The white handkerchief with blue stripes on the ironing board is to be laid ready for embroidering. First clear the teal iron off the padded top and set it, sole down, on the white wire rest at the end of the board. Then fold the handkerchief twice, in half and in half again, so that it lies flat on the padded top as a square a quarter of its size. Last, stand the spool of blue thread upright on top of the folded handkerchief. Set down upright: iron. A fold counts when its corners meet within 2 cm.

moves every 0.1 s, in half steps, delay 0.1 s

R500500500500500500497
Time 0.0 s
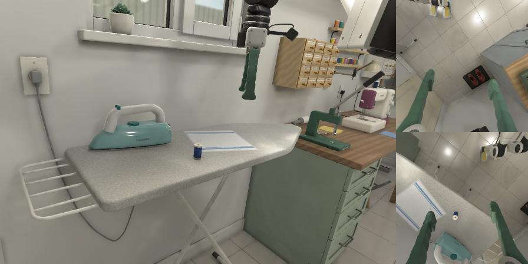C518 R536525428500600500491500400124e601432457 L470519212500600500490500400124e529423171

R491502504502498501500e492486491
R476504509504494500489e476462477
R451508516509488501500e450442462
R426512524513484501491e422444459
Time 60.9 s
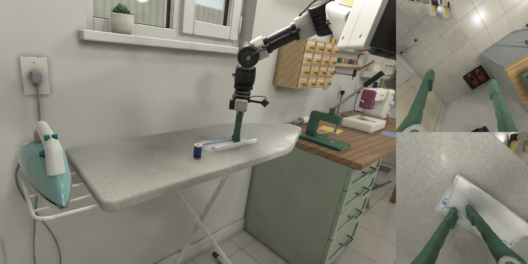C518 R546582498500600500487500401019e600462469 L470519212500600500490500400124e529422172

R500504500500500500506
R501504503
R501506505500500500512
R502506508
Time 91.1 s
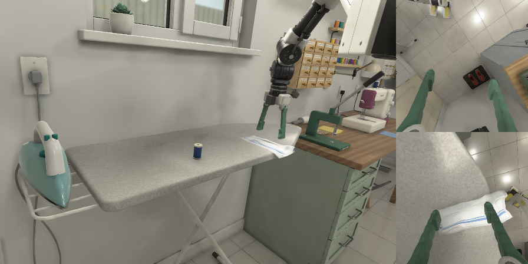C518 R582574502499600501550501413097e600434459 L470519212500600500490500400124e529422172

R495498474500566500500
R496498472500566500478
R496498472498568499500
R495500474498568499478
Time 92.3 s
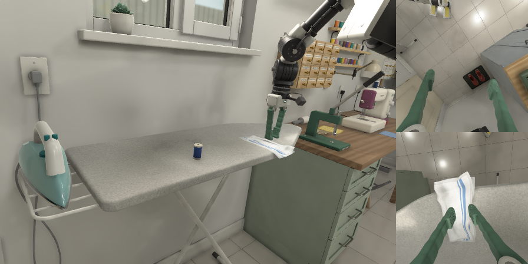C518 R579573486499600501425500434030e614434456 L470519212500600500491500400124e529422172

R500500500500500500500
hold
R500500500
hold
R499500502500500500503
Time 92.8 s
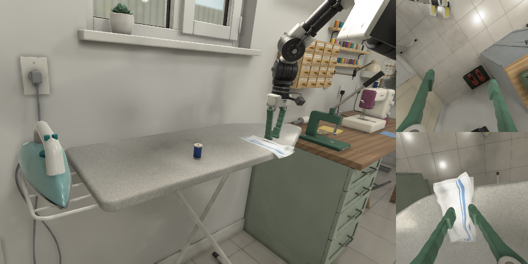C518 R579573486500600501424500435030e614434457 L470519212500600500490500400124e529422172

R492502514500502500500
R481504528500504500510
R470506547500504500500
R462508561500506500507
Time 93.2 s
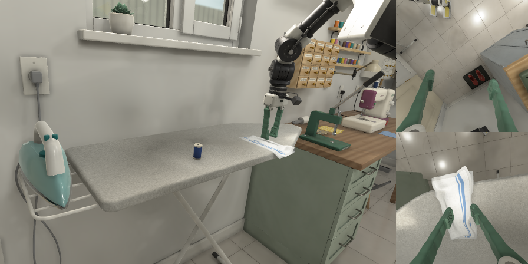C518 R576574490500600500423500436040e613435458 L470519212500600500490500400124e529422172

R459510566498506499500
R460510565500506500507
R462510561500506500500
R467512553500506500500
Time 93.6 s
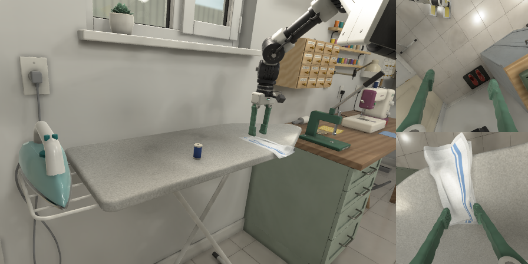C518 R568576504500600499420499440054e607444463 L470519212500600500490500400124e529422172

R478516534
R491520516
R497520505
R499514502
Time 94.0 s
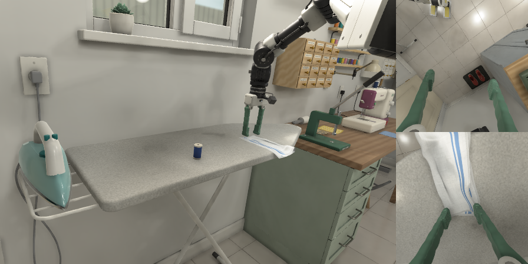C518 R564579510500600499419499441054e602452466 L470519212500600500490500400124e529422172

R500508500
hold
hold
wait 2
R500502500503500499500
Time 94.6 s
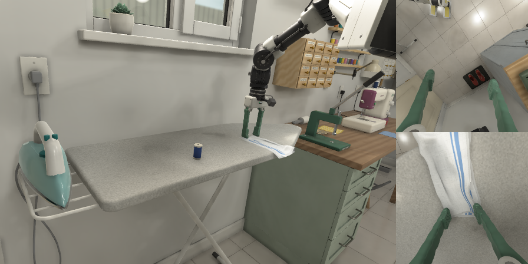C518 R564581511500600499419500441054e602454467 L470519212500600500490500400124e529422172

R500506500
R500508500
R500508500500502500500
R500506500
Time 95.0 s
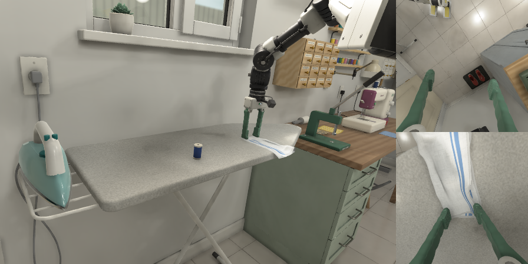C518 R564582511500600501419501442054e602454467 L470519212500600500490500400124e529422172

R500506500500500500504
R502506501
R503506502500500500508
R503506502
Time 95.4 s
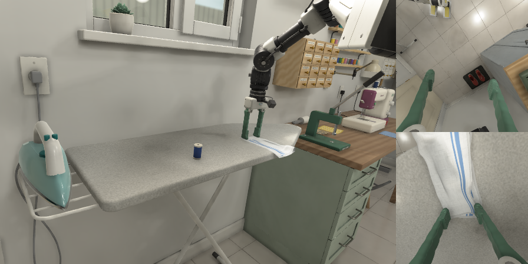C518 R564582511500600501419500442057e602454467 L470519212500600500490500400124e529422172

R502506501500500500505
R502506501
R502506501500500500504
R502508501
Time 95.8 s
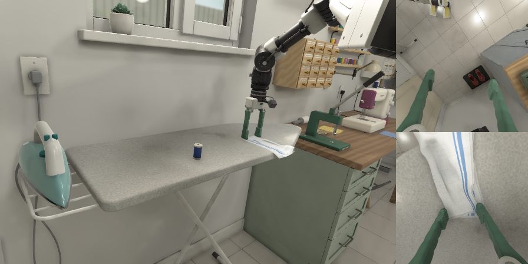C518 R565582511500600501418500442068e602454467 L470519212500600500490500400124e529422172

R502506501501500498505
R503506502
R501508503501500498504
R502508504
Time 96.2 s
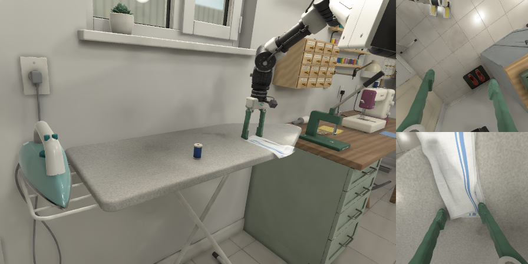C518 R566582512500600501419500442075e602454467 L470519212500600500490500400124e529422172

R502506501500500500505
R503506502
R502506504
hold
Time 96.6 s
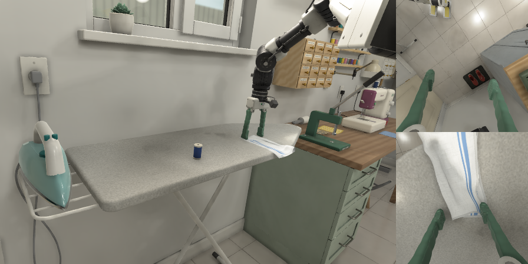C518 R567582512499600500419499442083e602454467 L470519212500600500490500400124e529422172

hold
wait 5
R502504501
R502498501
R500486500
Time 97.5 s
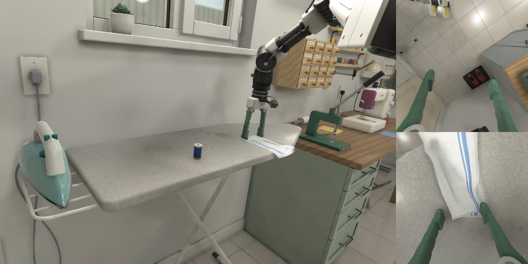C518 R567582512499600500419499442083e602454467 L470519212500600500490500400124e529422172

R501474498501498498500
R505464491505490499500
R510462483511478497500
R516472472518462497500
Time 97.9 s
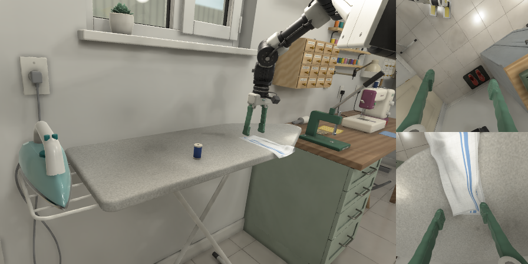C518 R567576511500600503422502438083e603449465 L470519212500600500490500400124e529422172

R521482464524450498500
R523488460527444497500
R524488459528442496500
R524490459528442496500
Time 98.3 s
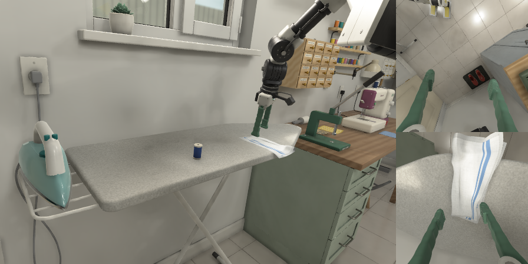C518 R572573504498598522450518415083e607437459 L470519212500600500491500400124e529422172

R522490458527442497500
R523490456527442497500
R524494454527442497500
R524500454524448498500
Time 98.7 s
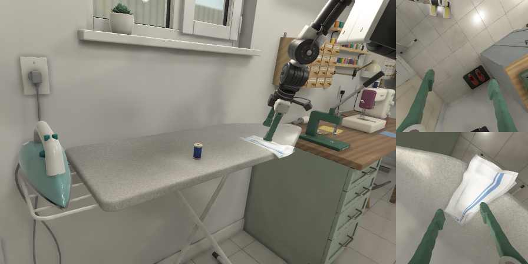C518 R577570494488591539490538408083e612428454 L470519212500600500490500400124e529422172

R524506454522454499500
R523508456520458498500
R522508458518460497500
R521508459517462498500
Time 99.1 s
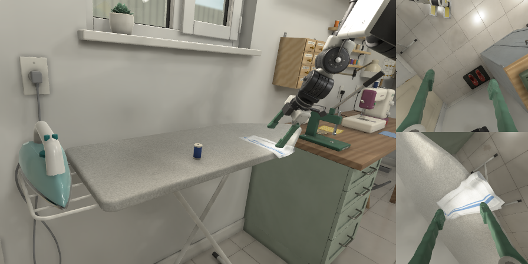C518 R581571485476585546518551416083e620429452 L470519212500600500490500400124e529422172

R521510459519464499500
R520514458519464499500
R520518458517462498497
R516518468514470499500e527550513
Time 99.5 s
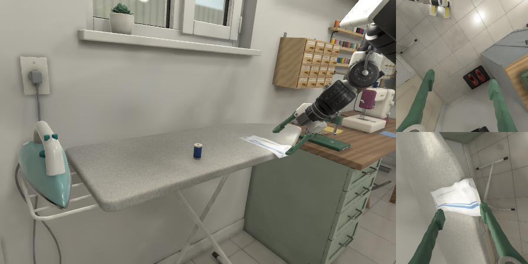C518 R586573476465579550540561431083e632438453 L470519212500600500491500400124e529422171

R510516483510484499500
R503512495
R498506499500498500500
R500502500500498500500
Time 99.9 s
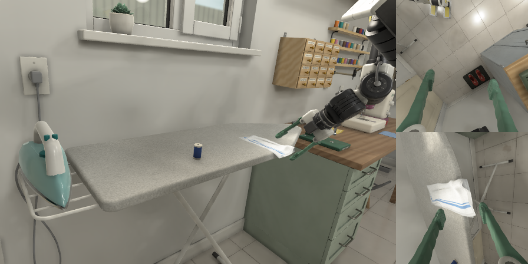C518 R588577472459576550549565442080e635447455 L470519212500600500490500400124e529422172

hold
hold
hold
R497510501
R496520502
